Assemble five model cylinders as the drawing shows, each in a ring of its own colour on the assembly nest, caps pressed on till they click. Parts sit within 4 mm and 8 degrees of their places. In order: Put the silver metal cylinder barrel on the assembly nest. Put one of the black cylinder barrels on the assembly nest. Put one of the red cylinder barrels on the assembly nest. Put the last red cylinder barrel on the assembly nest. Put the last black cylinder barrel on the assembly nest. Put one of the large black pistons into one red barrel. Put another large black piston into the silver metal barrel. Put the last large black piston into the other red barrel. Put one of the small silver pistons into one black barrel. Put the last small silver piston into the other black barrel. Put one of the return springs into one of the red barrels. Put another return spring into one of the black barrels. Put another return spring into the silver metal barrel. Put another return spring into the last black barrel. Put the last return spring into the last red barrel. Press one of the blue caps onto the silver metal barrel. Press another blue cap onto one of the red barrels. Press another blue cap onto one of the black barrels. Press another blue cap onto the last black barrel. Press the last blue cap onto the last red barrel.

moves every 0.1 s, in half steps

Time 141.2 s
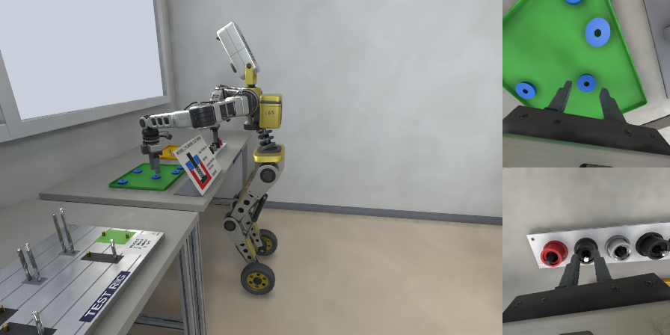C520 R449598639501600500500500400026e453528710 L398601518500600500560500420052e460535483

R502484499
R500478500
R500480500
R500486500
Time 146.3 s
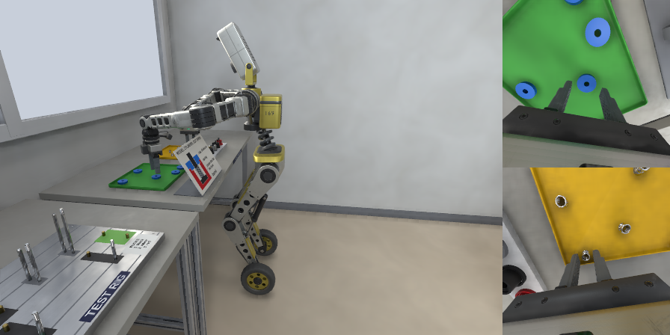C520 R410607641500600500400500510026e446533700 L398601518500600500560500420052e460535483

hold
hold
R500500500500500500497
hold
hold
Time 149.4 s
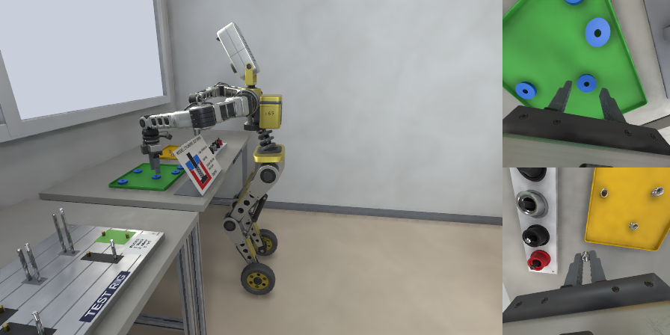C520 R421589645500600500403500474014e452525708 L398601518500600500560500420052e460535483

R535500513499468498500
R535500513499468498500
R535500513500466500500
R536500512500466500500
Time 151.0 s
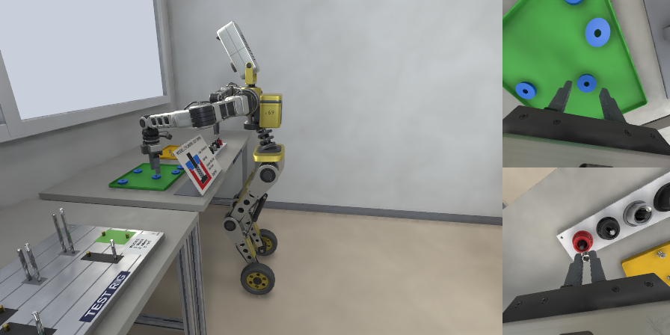C520 R449589655500600500463500407014e470525723 L398601518500600500560500420052e460534483

R515506505500486500500
R511508502500490500500
R508510502500494500500
R504506502500496500500
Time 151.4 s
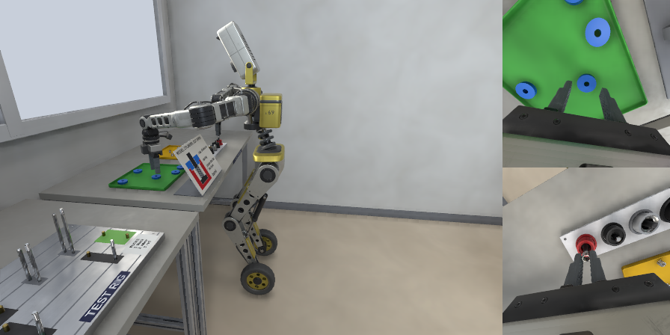C520 R451591656500600500469500405014e471526724 L398601518500600500560500420052e460534483

R501502502
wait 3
R500502500
R500504500
R498506501
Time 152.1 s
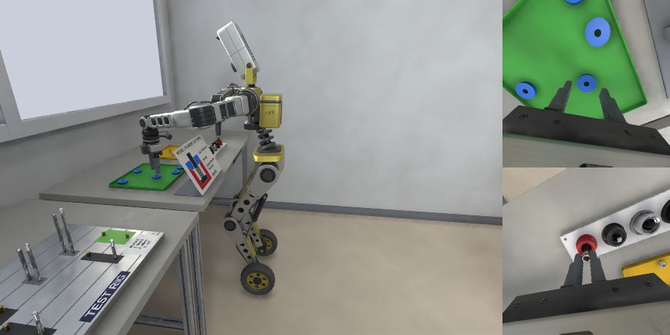C520 R451591656500600500470500405014e472527724 L398601518500600500560500420052e460534483

R498506501
R500506500
R500504500
R500504500
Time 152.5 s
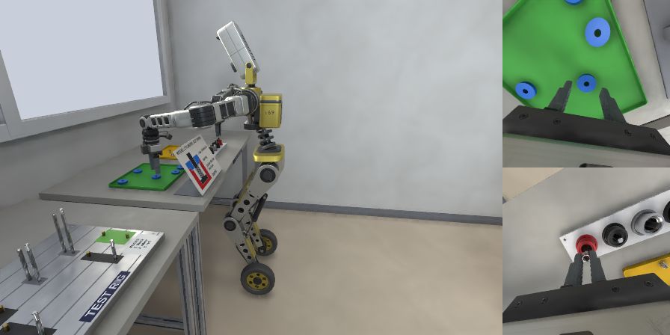C520 R451593656500600500470500405014e472527724 L398601518500600500560500420052e460534483

R500504500
R500506500
hold
R500504500
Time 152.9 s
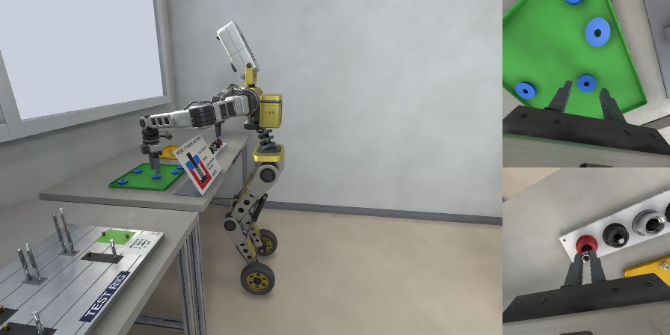C520 R451594656500600500470500405014e471528724 L398601518500600500560500420052e460534483

R500504500
R500506500
R499508498
R499510498
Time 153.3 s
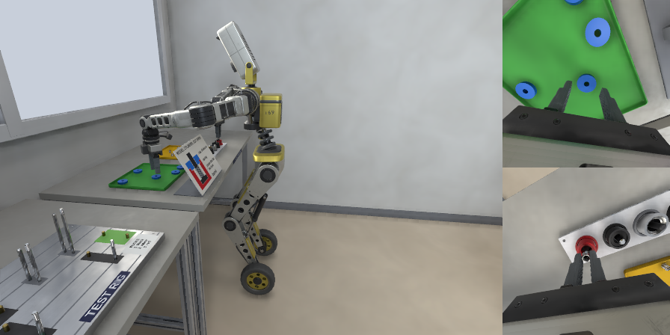C520 R451595656500600500470500405014e471529724 L398601518500600500560500420052e460534483

R500512500
R501512502
R500510500
R500508500
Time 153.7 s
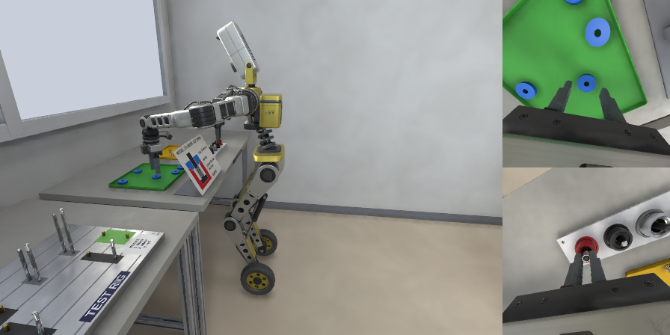C520 R451597656500600500470500405014e471530724 L398601518500600500560500420052e460534483

R500508500
R500506500
R500504500
hold
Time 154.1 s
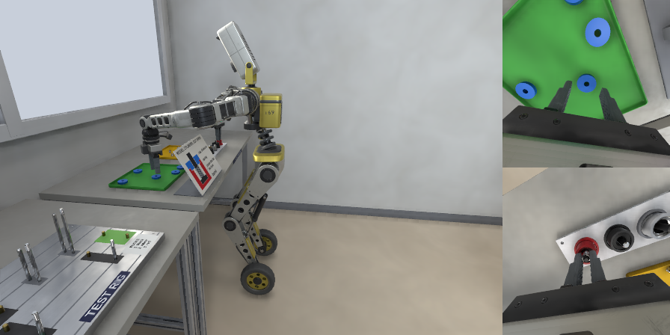C520 R451599656500600500470500405014e471530724 L398601518500600500560500420052e460534483

R500502500
hold
hold
hold
R500500500500500500512
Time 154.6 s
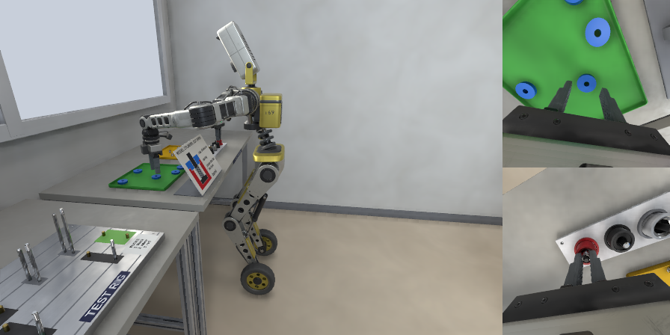C520 R451599656500600500470500405017e471531724 L398601518500600500560500420052e460534483

hold
hold
hold
R500494500
R500482500
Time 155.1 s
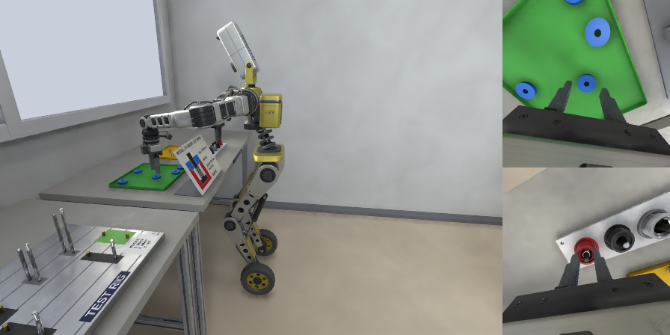C520 R451599656500600500470500405026e471530724 L398601518500600500560500420052e460534483

R500474500
R500476500
R500484500
hold
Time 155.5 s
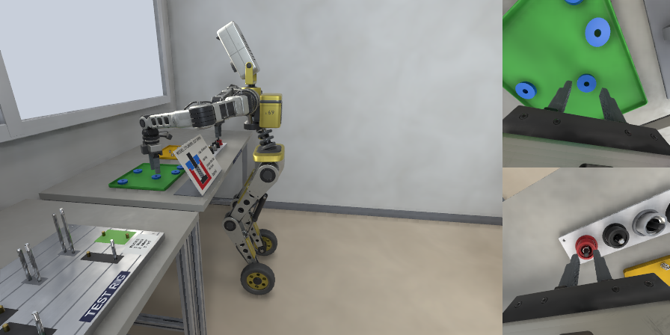C520 R451594656500600500470500405026e471528724 L398601518500600500560500420052e460534483

R500498500
hold
hold
R491498496e491490494
R477496491
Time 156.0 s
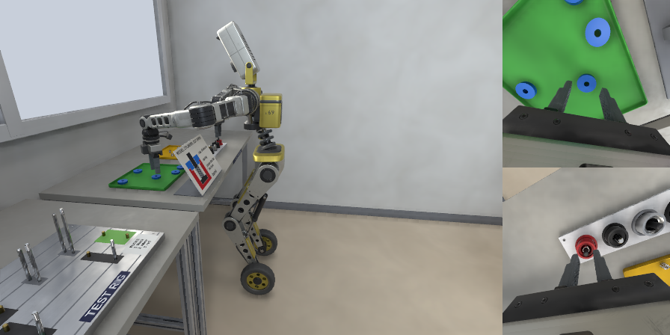C520 R451593656500600500470500405026e471527724 L398601518500600500560500420052e460534483

R463494486500498500500
R451496484500496500500
R438496478500494500500
R429498474500494500500
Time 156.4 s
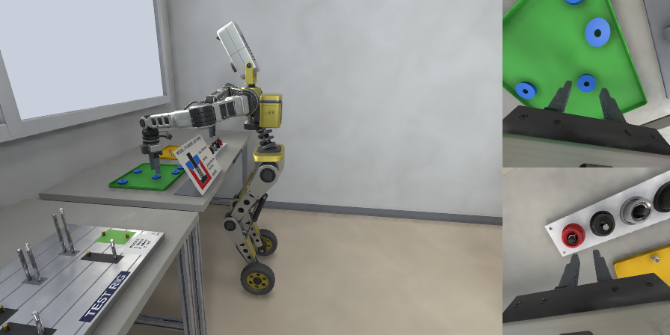C520 R440592652500600500472500404026e464526719 L398601518500600500560500420052e460534483

R421500472500492500500
R415500471500492500500
R412498471498492501500
R414498470498490501500
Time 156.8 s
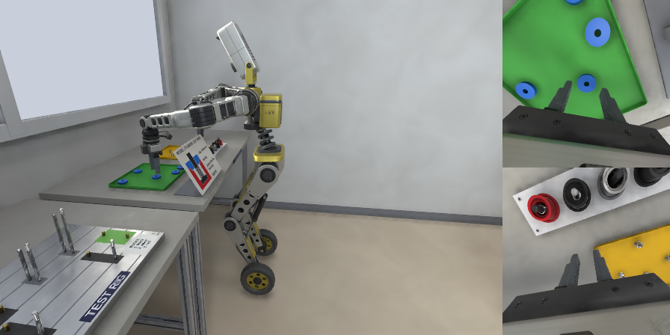C520 R422592646501600500478500402026e453527710 L398601518500600500560500420052e460534483

R417500470501490502500e458498449
R418502469501492502500
R420502471498492501500
R426504474498492501500
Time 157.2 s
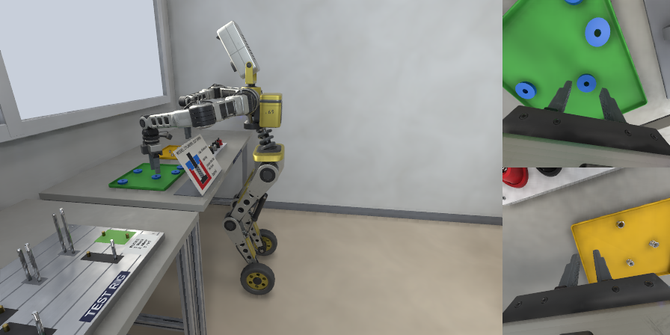C520 R405592639501600500485500401026e445528698 L398601518500600500560500420052e460534483

R437510479501492502500
R446514482501494502500
R458520486501496502500
R469526489
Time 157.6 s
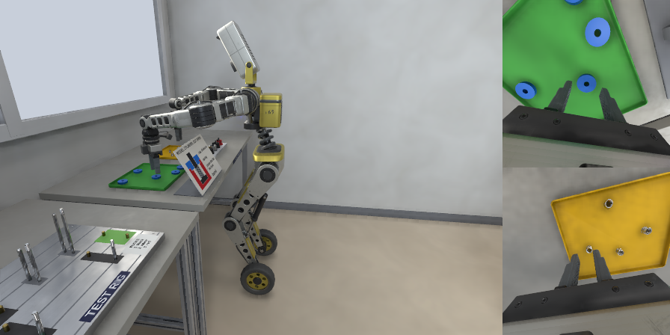C520 R393595634501600500489500401026e440530688 L398601518500600500560500420052e460534483

R482532495499498503500
R494534499
R500528500
R500520500500500500500
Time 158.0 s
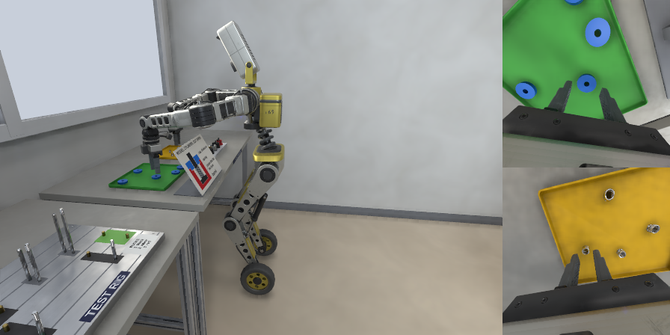C520 R391602634500600500490500401026e439534686 L398601518500600500560500420052e460534483

R500512500
hold
hold
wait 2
R503508501
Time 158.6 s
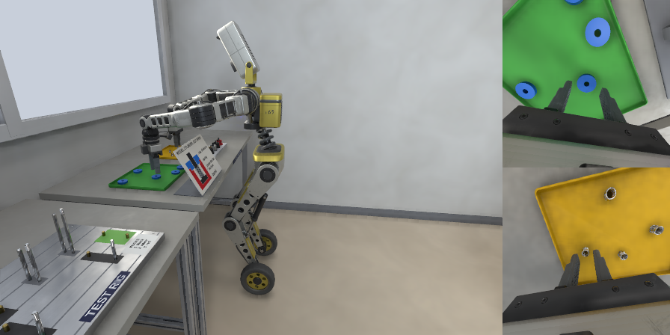C520 R391603634500600500490500400026e439535686 L398601518500600500560500420052e460534483

R503516501
R503518501
R502516499
hold
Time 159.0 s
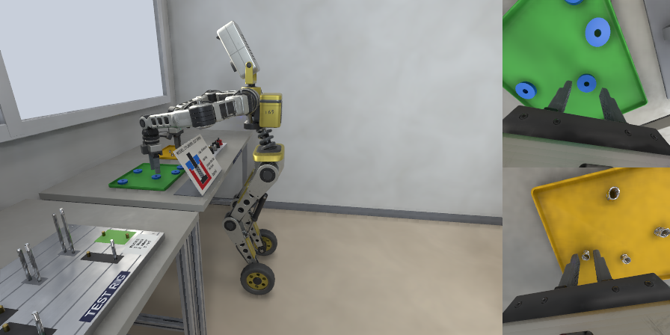C520 R391607634500600500490500400026e439536686 L398601518500600500560500420052e460534483

hold
R498500501
R498500501500500500497
hold
